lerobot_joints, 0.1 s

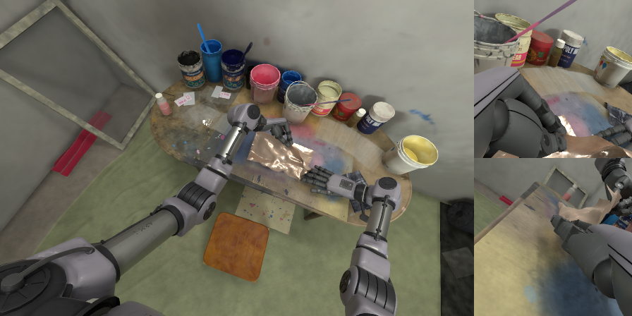R joints 34 11 54 66 -90 -92, 551 -193 476, 3 34 -94, 9 94 34, 29, tips 56 104 75, 30 143 97, 5 153 102, -20 145 98, -45 124 84. L joints 37 -8 66 47 -75 5, 628 -1 611, -29 -76 -58, -95 32 5, 0, tips 14 -38 125, 21 -49 125, 5 -49 126, -12 -43 56, -28 -40 51. Torso joints 157. Base. Camera 214 26 1248, 38 18 -91, 42 -91 0
{"right_j1.pos": 33.6, "right_j2.pos": 10.8, "right_j3.pos": 54.3, "right_j4.pos": 65.9, "right_j5.pos": -90.2, "right_j6.pos": -91.8, "right_grip.pos": 30, "right_thumb_x.pos": 55.8, "right_thumb_y.pos": 103.8, "right_thumb_z.pos": 74.6, "right_index_x.pos": 30.3, "right_index_y.pos": 143.0, "right_index_z.pos": 97.0, "right_middle_x.pos": 5.0, "right_middle_y.pos": 153.1, "right_middle_z.pos": 102.2, "right_ring_x.pos": -20.1, "right_ring_y.pos": 144.6, "right_ring_z.pos": 97.9, "right_little_x.pos": -44.6, "right_little_y.pos": 123.6, "right_little_z.pos": 83.8, "left_j1.pos": 36.7, "left_j2.pos": -8.2, "left_j3.pos": 66.4, "left_j4.pos": 47.4, "left_j5.pos": -74.7, "left_j6.pos": 4.6, "left_grip.pos": 0, "left_thumb_x.pos": 14.3, "left_thumb_y.pos": -38.2, "left_thumb_z.pos": 125.2, "left_index_x.pos": 20.6, "left_index_y.pos": -49.1, "left_index_z.pos": 125.2, "left_middle_x.pos": 5.0, "left_middle_y.pos": -48.8, "left_middle_z.pos": 126.0, "left_ring_x.pos": -11.8, "left_ring_y.pos": -43.3, "left_ring_z.pos": 55.7, "left_little_x.pos": -27.8, "left_little_y.pos": -40.2, "left_little_z.pos": 50.8, "t1.pos": 156.9, "forward.pos": 0.0, "left.pos": 0.0, "turn_left.pos": 0.0}

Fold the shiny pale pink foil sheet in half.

{"right_j1.pos": 33.5, "right_j2.pos": 10.8, "right_j3.pos": 54.5, "right_j4.pos": 66.0, "right_j5.pos": -90.2, "right_j6.pos": -91.7, "right_grip.pos": 30, "right_thumb_x.pos": 55.9, "right_thumb_y.pos": 104.1, "right_thumb_z.pos": 74.7, "right_index_x.pos": 30.3, "right_index_y.pos": 142.5, "right_index_z.pos": 97.1, "right_middle_x.pos": 4.5, "right_middle_y.pos": 152.6, "right_middle_z.pos": 102.7, "right_ring_x.pos": -20.0, "right_ring_y.pos": 144.0, "right_ring_z.pos": 98.2, "right_little_x.pos": -44.2, "right_little_y.pos": 123.8, "right_little_z.pos": 84.2, "left_j1.pos": 36.6, "left_j2.pos": -8.2, "left_j3.pos": 66.7, "left_j4.pos": 47.4, "left_j5.pos": -74.9, "left_j6.pos": 4.8, "left_grip.pos": 0, "left_thumb_x.pos": 17.6, "left_thumb_y.pos": -62.2, "left_thumb_z.pos": 115.7, "left_index_x.pos": 19.7, "left_index_y.pos": -37.2, "left_index_z.pos": 120.6, "left_middle_x.pos": 5.0, "left_middle_y.pos": -36.9, "left_middle_z.pos": 119.2, "left_ring_x.pos": -11.6, "left_ring_y.pos": -42.8, "left_ring_z.pos": 55.6, "left_little_x.pos": -27.4, "left_little_y.pos": -39.8, "left_little_z.pos": 51.0, "t1.pos": 156.9, "forward.pos": 0.2, "left.pos": -0.5, "turn_left.pos": 0.0}
